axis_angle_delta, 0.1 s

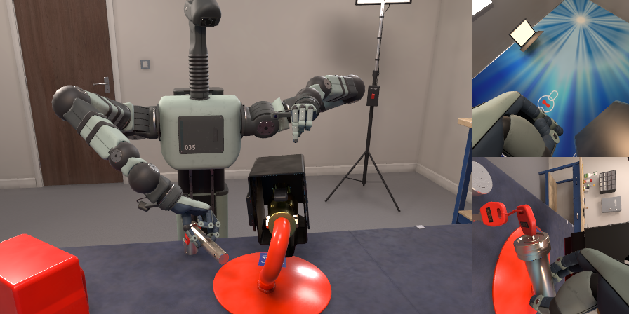R 530 -8 114, 45 27 -85, -44 90 5, 20, tips 14 23 105, 20 54 105, 5 56 105, -9 36 47. L 523 204 351, 66 -24 -71, -67 24 -71, 0, tips 17 -37 68, 14 -40 105, 5 -37 62, -9 -34 56. Camera 1323 -25 565, -95 11 -30, 12 99 0

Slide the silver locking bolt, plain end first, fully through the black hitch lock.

right position: -1.0 -0.2 2.3; rotation: -0.30 -0.44 0.85 9.5; gripper: 0.5; thumb: 0.0 2.0 -0.7; index: -0.2 -1.1 -0.3; middle: 0.0 -0.8 -0.4; ring: 0.0 0.0 0.0
left position: -0.1 0.0 0.0; thumb: 0.1 0.0 0.0; index: 0.0 0.0 0.0; middle: 0.0 0.0 0.0; ring: 0.0 0.0 0.0
